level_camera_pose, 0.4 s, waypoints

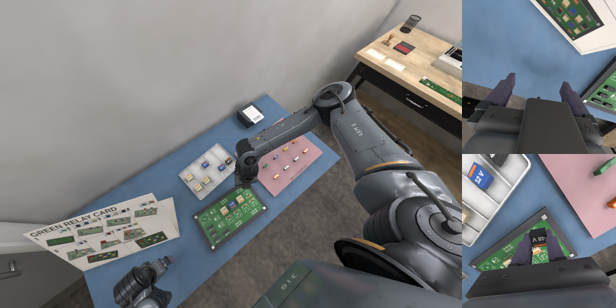R 61 792 222, 0 100 0, 99 0 16, 30. L -268 778 -124, 0 100 0, 68 0 74, 94. Base. Camera 1738, 0 90 43, 100 0 0
R515698306500600500599500516030 L433694219500600500568500574094 B500500500

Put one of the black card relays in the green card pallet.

R521704297500600500583500556021
